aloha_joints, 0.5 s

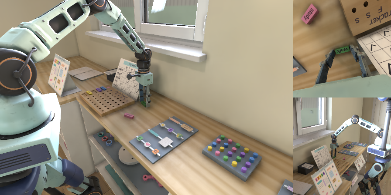R joints -42 60 -13 80 17 42 14, 514 327 788, 0 1 -100, -16 99 1, 62. Torso joints 380. Base. Camera 204 -481 1281, 33 82 -48, 92 -38 -2
[-0.736, 1.046, -0.225, 1.392, 0.301, 0.730, 0.239, 0.45, 0.380, 0.000, 0.000, 0.000]

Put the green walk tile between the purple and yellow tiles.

[-0.736, 1.046, -0.225, 1.392, 0.301, 0.730, 0.240, 0.31, 0.380, 0.000, 0.000, 0.000]
